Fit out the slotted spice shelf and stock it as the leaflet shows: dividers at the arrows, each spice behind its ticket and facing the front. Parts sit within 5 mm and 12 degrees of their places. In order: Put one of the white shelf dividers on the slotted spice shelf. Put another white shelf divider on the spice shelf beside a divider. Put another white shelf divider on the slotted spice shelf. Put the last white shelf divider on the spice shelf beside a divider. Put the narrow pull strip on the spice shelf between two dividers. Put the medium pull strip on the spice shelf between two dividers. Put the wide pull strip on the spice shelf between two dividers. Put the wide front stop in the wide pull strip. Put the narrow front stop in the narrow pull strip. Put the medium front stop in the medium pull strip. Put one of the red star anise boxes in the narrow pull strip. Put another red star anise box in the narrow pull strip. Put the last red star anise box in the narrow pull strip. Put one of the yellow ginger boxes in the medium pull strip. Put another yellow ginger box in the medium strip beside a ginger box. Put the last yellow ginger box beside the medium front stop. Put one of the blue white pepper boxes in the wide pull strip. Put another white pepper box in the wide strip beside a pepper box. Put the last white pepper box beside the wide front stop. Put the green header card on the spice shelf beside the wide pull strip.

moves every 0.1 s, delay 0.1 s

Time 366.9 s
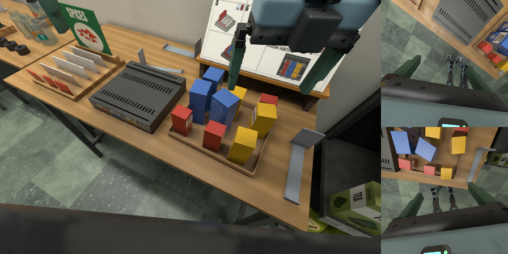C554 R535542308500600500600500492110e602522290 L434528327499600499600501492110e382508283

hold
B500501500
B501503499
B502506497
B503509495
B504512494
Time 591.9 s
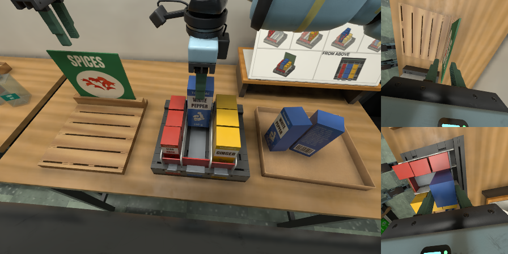C554 R508562329500600500508500600049e578514296 L430547355502600499508501600028e390511292

R500505500
R500505500
R500505500
R500505500
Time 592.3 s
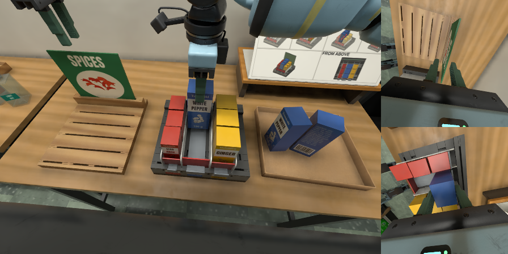C554 R508564329500600500508500600049e579515297 L430547355502600499508501600028e390511292

R500505500
R500504500
R500504500e501499499
R500505500
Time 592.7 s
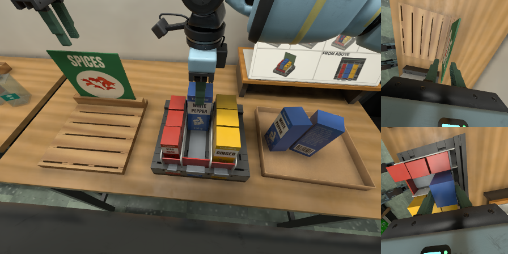C554 R508566329500600500508500600049e579517297 L430547355502600499508501600028e390511292

R500504499
R500500500 L500500500
L500503500
hold
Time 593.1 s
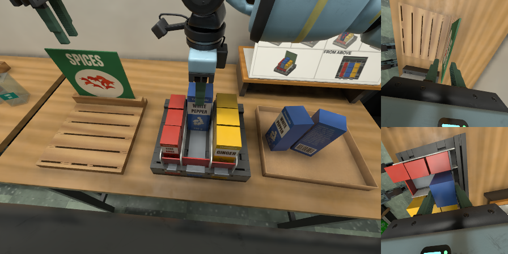C554 R508566328500600500508500600049e579515296 L430546355502600499508501600028e391511292

hold
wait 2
R500500500500500500514
R500500499500500500512
hold
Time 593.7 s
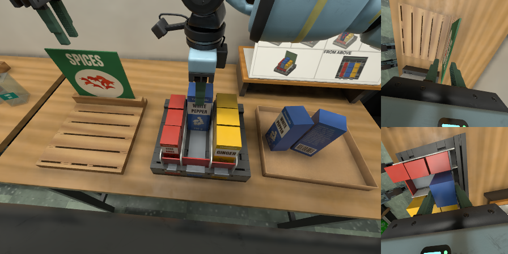C554 R508566328500600500508500600049e579515296 L430546355502600499508501600028e390511292

R500500500
hold
R500495500
R500490500
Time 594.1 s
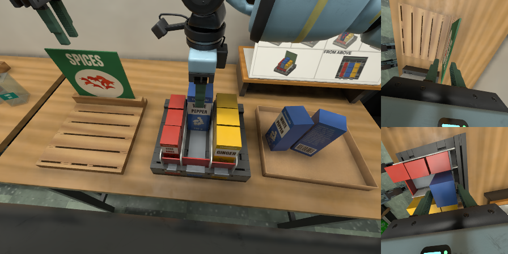C554 R508566328500600500508500600061e579515296 L430546355502600499508501600028e390511292

R500484500
R500480500
R500482500
R500488500
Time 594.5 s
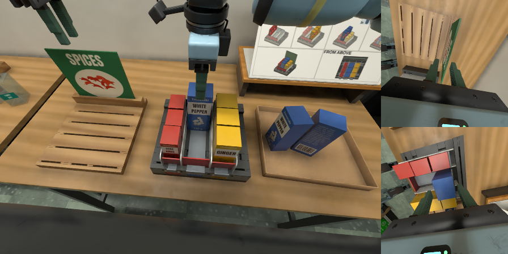C554 R508558328500600500508500600061e578512296 L430546355502600499508501600028e390511292

R500493501
hold
R500500500
hold
R501500500500500500504
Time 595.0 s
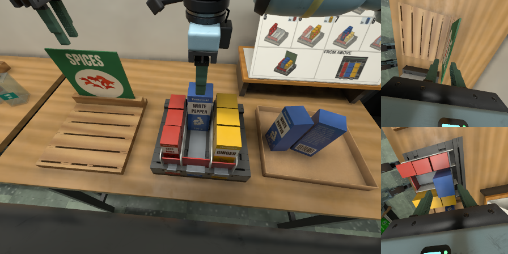C554 R508556328500600500508500600061e578511295 L430546355502600499508501600028e390511292

R505500499
R511500498
R520501497500499500500
R528501496500498500500e527499493
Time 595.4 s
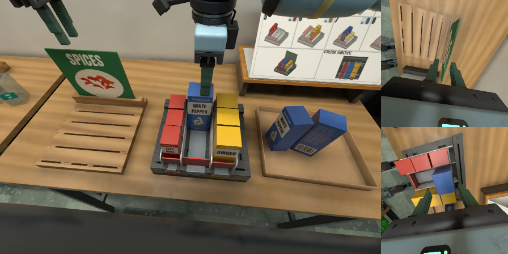C554 R512556328500600500508500600065e580511295 L430546355502600499508501600028e391511292

R537500495500497500500
R544500494500497500504
R548502493499497500500
R549502492499497500503e542504480
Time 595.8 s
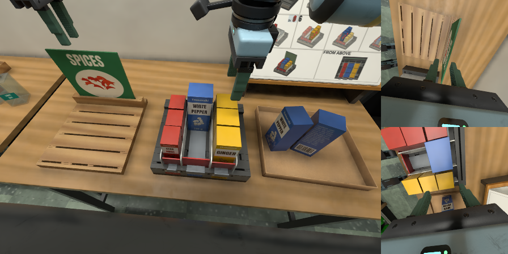C554 R529557325500600500504500600069e595512291 L430547355502600499508501600028e390511292

R549502492500497500500
R549501493500497500503
R550501492
R549503492500498500500e533506473
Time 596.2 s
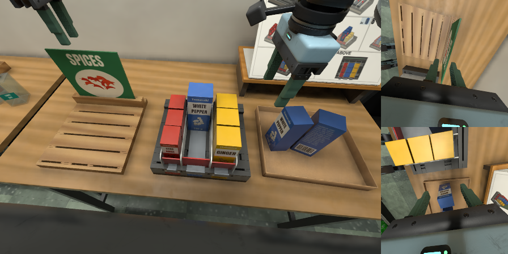C554 R551557322499600500499500600075e613515281 L430546355502600499508501600028e390511292

R545509493500497499500
R539515494500497499500
R524525496
R509532499499500500505
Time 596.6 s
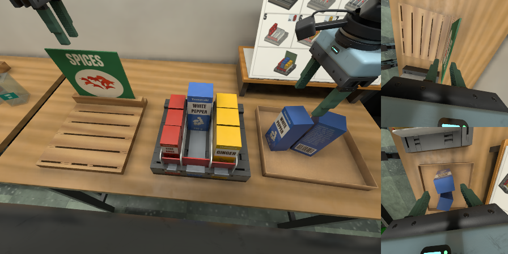C554 R569562319500600501496499600075e626519270 L430546355502600499508501600028e390511292

R501531501
R499526501
R500520500501500500497e501505500
R500514499
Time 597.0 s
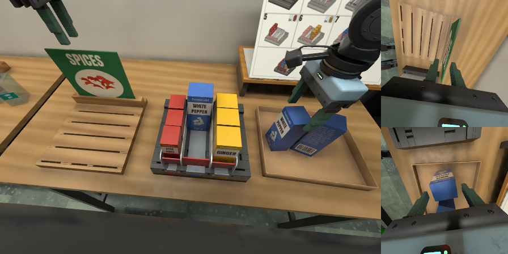C554 R570575319500600500496500600080e629526268 L430546355502600499508501600028e390511291

R500507500500500500500
hold
hold
R500500500500500500477
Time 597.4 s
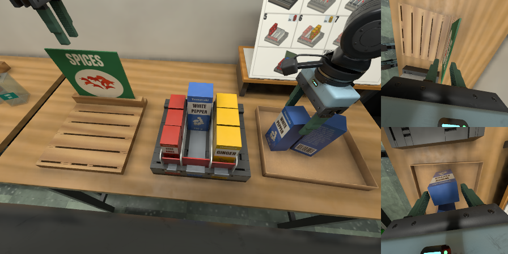C554 R570578319500600500495500600077e629527268 L430546355502600499508501600028e390511292

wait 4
R500500500500500500494
hold
hold
R500494500
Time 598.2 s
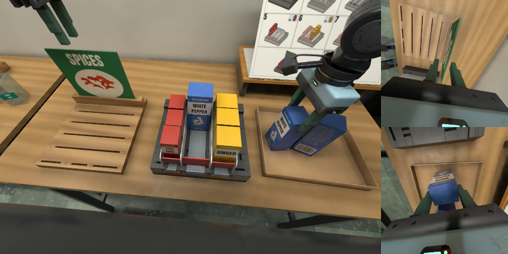C554 R570578319500600500495500600059e629527268 L430546355502600499508501600028e390511292

R500487500
R499479499
R499471498
R499462498
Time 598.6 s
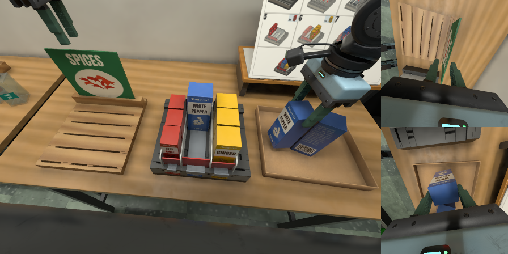C554 R570571318500600500495500600059e629525268 L430546355502600499508501600028e390511292

R498456497e495479499
R497453497
R498451497
R498450497
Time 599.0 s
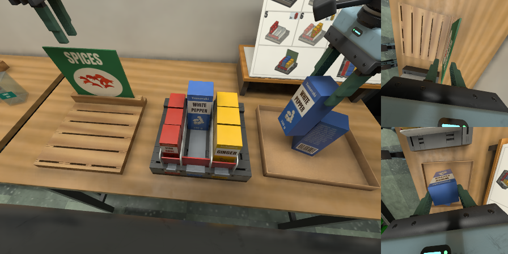C554 R569550317500600500495500600059e627516268 L430545354502600499508501600028e391511291

R496455496500498500500e491478501
R489467495500492500500
R483481495500486500500e489484504
R481493496500483500500e490487503
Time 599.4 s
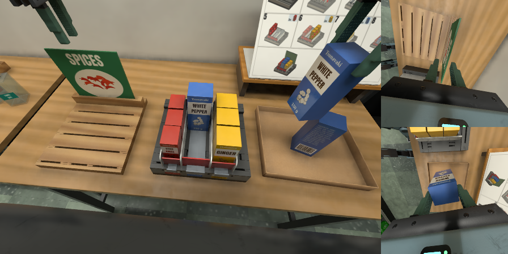C554 R566535315499600500487500599059e623508269 L430546355502600499508501600028e390511292

R480497497501482500500
R480500496500482500500
R481500496500483500500
R481499496500483500500e490496508
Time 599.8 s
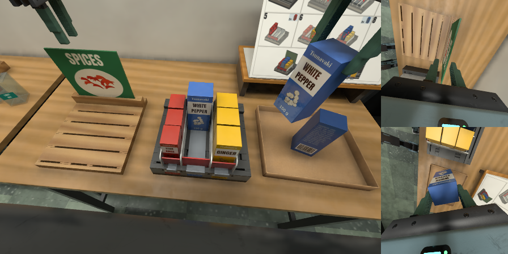C554 R557533313500600500461500592059e618504272 L430546355502600499508501600028e390511291

R480499496500483500500
R479500495500482500500
R480500496500482500500
R480499496500483501500
